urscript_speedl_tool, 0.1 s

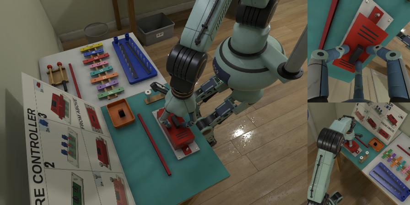R 71 553 332, 0 100 0, 89 0 46, 40, tips 0 -32 146, 23 13 146, -22 12 145. Camera 1420, -1 81 59, 100 1 0

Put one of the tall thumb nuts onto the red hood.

speedl(in_tool([0.000, 0.000, 0.000, 0.00, 0.00, 0.00]), a=5)
rq_move(183)
set_thumb([0.000, 0.000, 0.000])
set_index([0.000, 0.000, 0.000])
set_middle([0.000, 0.000, 0.000])
